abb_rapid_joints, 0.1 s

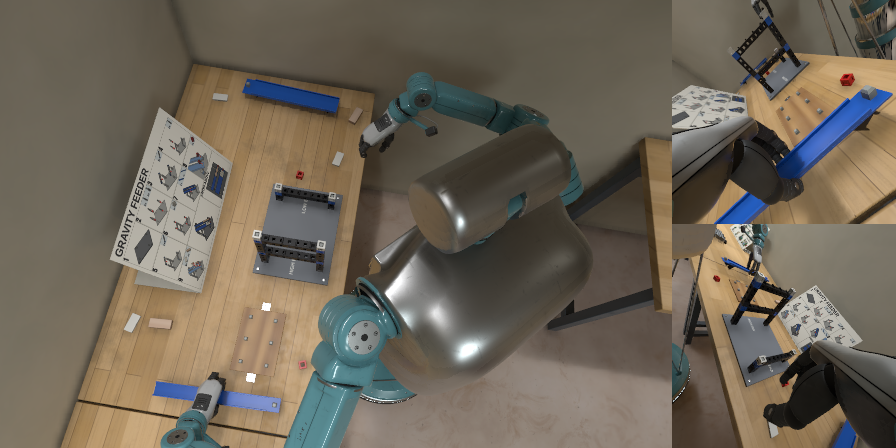R joints 39 42 -42 112 73 -73 -27, 411 -139 210, 0 0 -100, 25 97 0, 21, tips 15 22 125, 15 73 125, 6 43 74. L joints 125 133 -142 84 113 -60 -100, 139 546 65, 0 0 -100, -72 69 0, 30, tips 15 -24 124, 22 -68 125, 4 -69 125. Torso joints 383. Base. Camera -2 355 1282, 26 -25 -93, -59 -81 5
T_ROB_R: MoveAbsJ [39.4,42.5,-42.2,112.2,72.8,-73.2,-27.5], vmax, fine, tool0;
T_ROB_R: g_MoveTo 21.4;
T_ROB_R: Set_thumb [15.4,21.5,124.5];
T_ROB_R: Set_index [15.0,72.7,125.2];
T_ROB_R: Set_middle [6.4,43.2,73.7];
T_ROB_L: MoveAbsJ [125.1,133.3,-142.5,83.9,112.6,-60.0,-100.0], vmax, fine, tool0;
T_ROB_L: g_MoveTo 29.7;
T_ROB_L: Set_thumb [15.4,-23.6,124.4];
T_ROB_L: Set_index [21.5,-67.9,125.2];
T_ROB_L: Set_middle [4.0,-68.6,125.2];
Set_torso [383.5];
Set_base [0.0,0.0,0.0];

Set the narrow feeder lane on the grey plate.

T_ROB_R: g_MoveTo 21.9;
T_ROB_R: Set_thumb [15.5,21.6,124.6];
T_ROB_R: Set_index [15.1,73.2,125.4];
T_ROB_R: Set_middle [6.4,43.3,73.9];
T_ROB_L: MoveAbsJ [122.9,132.9,-140.0,86.4,112.8,-60.2,-98.0], vmax, fine, tool0;
T_ROB_L: g_MoveTo 15.0;
T_ROB_L: Set_thumb [16.2,-32.8,122.5];
T_ROB_L: Set_index [21.2,-60.4,123.4];
T_ROB_L: Set_middle [4.0,-65.5,124.1];
